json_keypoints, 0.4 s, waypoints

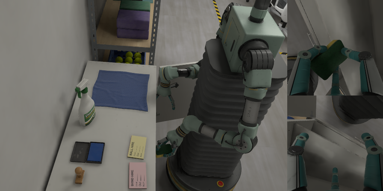R 378 -59 754, 0 0 -100, 0 100 0, 142, tips 0 -82 147, 71 41 147, -71 41 147. L 378 265 706, 55 18 -82, 80 18 57, 47, tips 0 27 146, 30 -15 147, -30 -15 147. Camera 522 1120 1929, -1 -72 -69, -100 -4 6
{"right": {"points": [377.7, -58.6, 874.2, 377.6, -139.8, 754.3, 377.5, 22.3, 754.1], "thumb": [0.0, -81.8, 146.7], "index": [70.7, 40.8, 146.8], "middle": [-70.7, 40.8, 146.7]}, "left": {"points": [312.0, 243.5, 804.2, 404.4, 271.0, 725.4, 351.0, 258.9, 686.9], "thumb": [0.0, 27.1, 146.3], "index": [30.3, -14.9, 147.4], "middle": [-30.0, -14.9, 147.3]}}

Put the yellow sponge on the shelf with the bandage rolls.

{"right": {"points": [378.2, -58.8, 874.3, 378.1, -140.0, 754.3, 378.0, 22.1, 754.2]}, "left": {"points": [402.8, 239.2, 756.0, 502.3, 269.8, 690.8, 467.6, 259.6, 653.7], "thumb": [0.0, 26.9, 146.3], "index": [24.7, -14.6, 146.3], "middle": [-24.4, -14.4, 146.2]}}
